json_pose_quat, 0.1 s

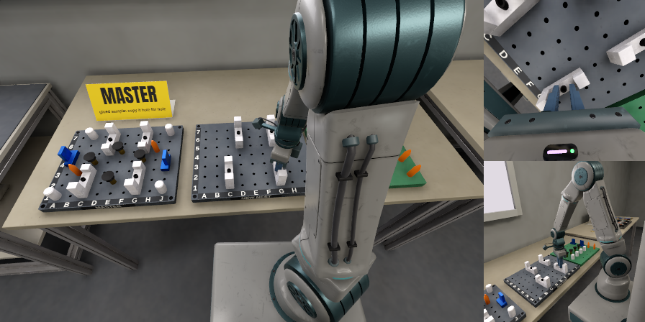R 396 23 61, 1 0 -100, 91 -41 0, 19. Base. Head -1 54. Camera -4 149 645, 58 -1 -81, -1 -100 0
{"arm": {"position": [0.396, 0.023, 0.061], "rotation": [0.000, -0.840, -0.543, -0.003], "gripper": 0.019}, "base": [0.000, 0.000, 0.000], "head": [-0.015, 0.951]}

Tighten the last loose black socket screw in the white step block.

{"arm": {"rotation": [0.000, -0.709, -0.705, -0.005]}, "head": [-0.017, 0.949]}
